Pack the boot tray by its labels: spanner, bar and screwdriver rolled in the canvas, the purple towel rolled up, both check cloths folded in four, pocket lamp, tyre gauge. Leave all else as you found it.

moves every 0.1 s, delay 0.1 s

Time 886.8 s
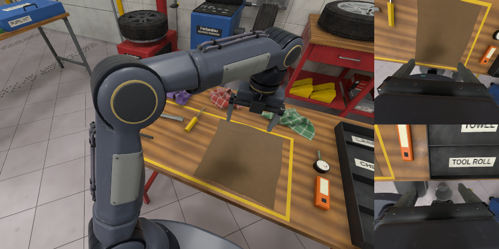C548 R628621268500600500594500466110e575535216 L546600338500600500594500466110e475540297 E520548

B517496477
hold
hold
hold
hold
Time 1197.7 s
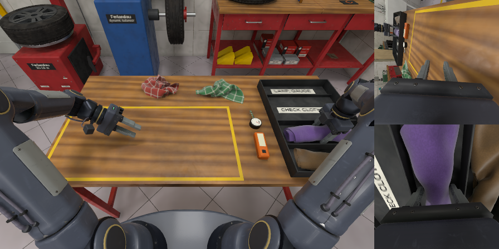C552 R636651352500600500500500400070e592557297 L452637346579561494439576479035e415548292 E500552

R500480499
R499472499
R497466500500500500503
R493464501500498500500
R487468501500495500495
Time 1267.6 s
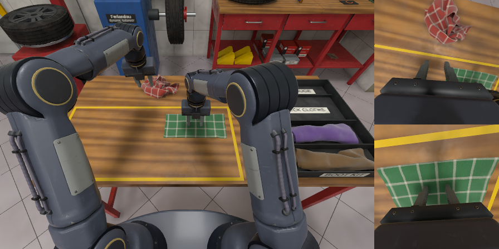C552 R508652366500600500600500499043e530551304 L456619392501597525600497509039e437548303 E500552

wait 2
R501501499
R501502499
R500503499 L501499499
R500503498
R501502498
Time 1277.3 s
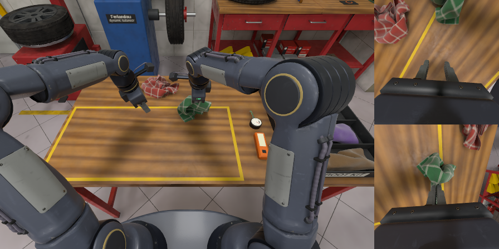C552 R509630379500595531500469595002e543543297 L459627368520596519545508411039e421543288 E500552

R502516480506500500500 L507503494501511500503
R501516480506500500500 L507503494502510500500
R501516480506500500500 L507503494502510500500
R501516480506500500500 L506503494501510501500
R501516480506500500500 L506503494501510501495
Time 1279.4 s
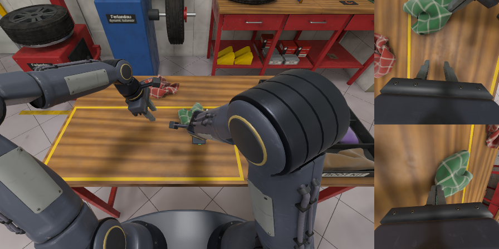C552 R510648356500585552500448585002e525538278 L466630361531594512501513401037e417545289 E500552

R501474505492500501500 L501492496498501490500
R500473505492500501500 L501492497498501490500
R500475504492500500500 L501493497498501490500
R500475503492500500500 L501493497497501489504
R500475503492500500500 L501492497498501489500
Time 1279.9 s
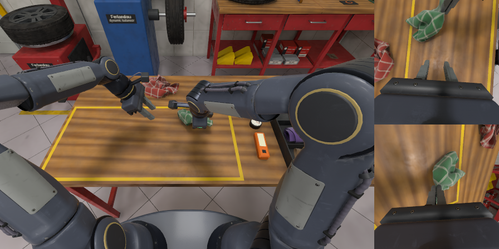C552 R510635359500592540500460592002e544535282 L466627360547588509502509400037e412547287 E500552

R501475503492500500500 L500492497498501490500
R501475503493500501500 L500492497498500490500
R501475502495500502500 L500492498498500490500
R501475501497499503500 L500492497498501490500
R500475501498499504500 L501492497498501490500
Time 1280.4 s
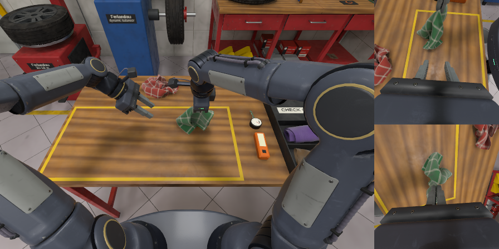C552 R510620360498596527500473596002e550535283 L466623359565576504502504400041e407550286 E500552

R500473501498499504500 L501493497497501490500e488510503
R500473501498499504500 L501494497498501490500
R501474501498499504500 L502495497499500490500
R502474501498499504500 L503495497500499490500
R502473501498499504500 L503496498500498490500
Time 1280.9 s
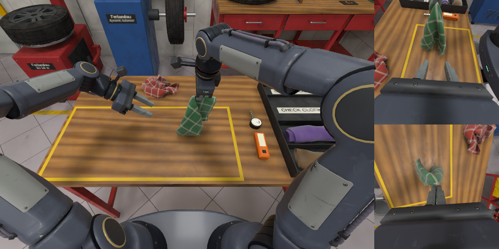C552 R510606361490597523500477597002e554535282 L467620358578562501501500400041e401554287 E500552

R502473501498499503500 L503497498500498490500
R502474501498499503500 L504498498501498490500
R501475500498500504500 L504497498501498490500
R502474500498500504500 L503498498501498490500
R502474501498499504500 L504498498501498490500
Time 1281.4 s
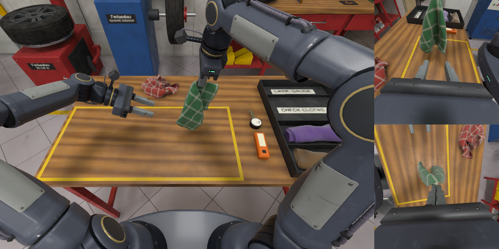C552 R510591362483597519500481598002e556535282 L468618357589546505505501400041e396558286 E500552

R501474501499499505500 L504498498500497490500
R500473501500499505500 L504498498500497489500
R502474501501499505500e499500500 L503497498501498490500
R503473501501499506500 L503497498501498490500
R502473499501499506500 L503498498501498490500
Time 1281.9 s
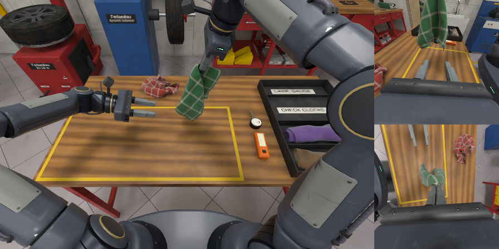C552 R511577364474595518500482598002e557535282 L470618357596528510510501400041e390565285 E500552

R502474499501499506500 L503498499501498490500
R502476500501499505500 L503498499501498491500
R502479500501499505500 L503498498501498492500
R502484499501499504500 L502498498500499494500
R502489498 L501499498500499496500
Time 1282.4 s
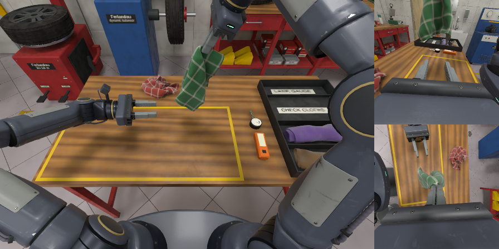C552 R512564364464591519500480598002e558536283 L471617356598511514514500401041e384573286 E500552

R502494498500500501500 L501499499
L501499499
hold
hold
hold
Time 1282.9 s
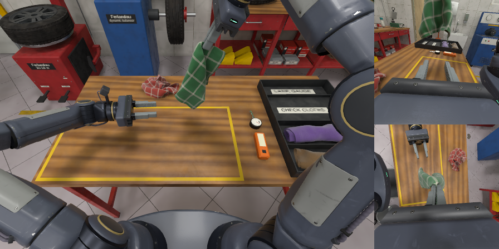C552 R512562364463591519500480598002e558536283 L471617356599509514514500401041e383574286 E500552

hold
hold
hold
hold
hold
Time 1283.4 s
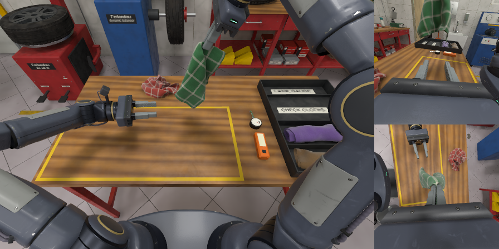C552 R512562364463591519500480598002e558536283 L471617356599509514514500401041e383574286 E500552

hold
hold
hold
hold
hold
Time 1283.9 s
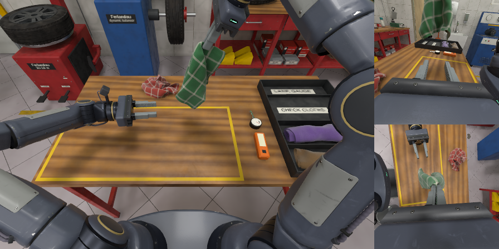C552 R512562364463591519500480598002e558536283 L471617356599509514514500401041e383574286 E500552

hold
hold
hold
hold
hold
hold
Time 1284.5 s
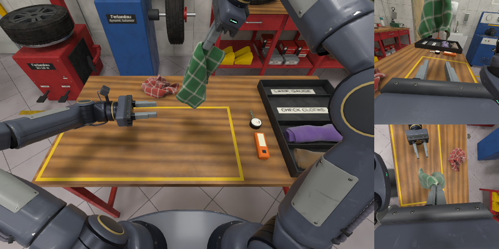C552 R512562364463591519500480598002e558536283 L471617356599509514514500401041e383574286 E500552

hold
hold
hold
hold
hold
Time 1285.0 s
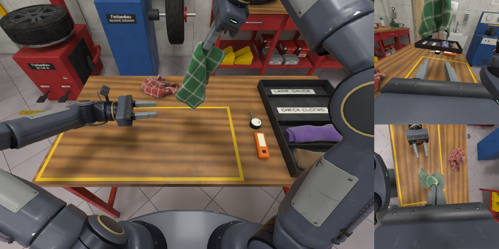C552 R512562364463591519500480598002e558536283 L471617356599509514514500401041e383574286 E500552

hold
hold
hold
L507498497501501496500
L513497495501501492500
L519496494501501488500
